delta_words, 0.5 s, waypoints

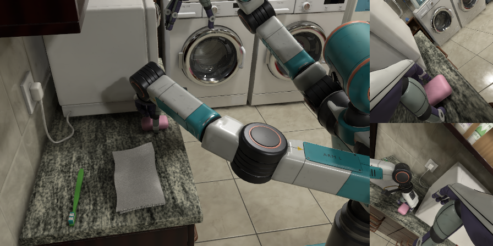R 13 296 902, 0 100 0, -99 0 -16, 93, tips 15 -10 122, 21 103 119, 4 105 123, -13 105 119, -28 101 98. L -91 573 849, 0 100 0, 16 0 -99, 42, tips 15 -6 122, 15 -89 122, 7 -36 87, -8 -31 78, -18 -32 70. Camera 592, 0 56 83, 100 0 0

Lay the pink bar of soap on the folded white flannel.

R right 0 L right 0 close 9t500495500i500509501m500500500r500501500l500500500
